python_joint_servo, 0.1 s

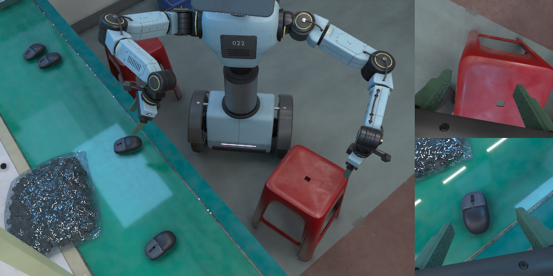R joints 125 40 -116 99 -97 105 120, 489 -334 870, 20 -59 -78, -95 -32 0, 88. L joints 60 67 -67 83 79 -84 71, 451 475 592, 0 0 -100, 83 -56 0, 88. Torso joints 7. Camera 1218 102 1928, -53 -13 -84, -13 99 -7
right.servo_j([2.189, 0.704, -2.026, 1.730, -1.690, 1.839, 2.093])
right.gripper.move(0.088)
left.servo_j([1.047, 1.163, -1.176, 1.456, 1.382, -1.458, 1.239])
left.gripper.move(0.088)
torso.move(0.007)

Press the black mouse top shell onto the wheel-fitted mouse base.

finish()
